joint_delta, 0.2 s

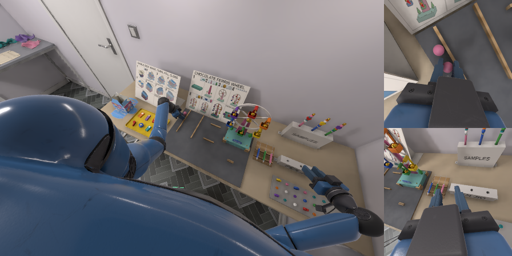R joints 47 -1 120 51 -88 -53, 480 -393 218, 80 28 -53, 33 -94 0, 33. L joints 27 26 65 28 -80 -71, 619 371 36, 38 -33 -87, -66 -75 0, 24. Torso joints 710. Base. Camera 93 31 823, 49 24 -84, 44 -90 0

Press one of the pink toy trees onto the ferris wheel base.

R501500500501500500500 L500495541497469517494 B500500500
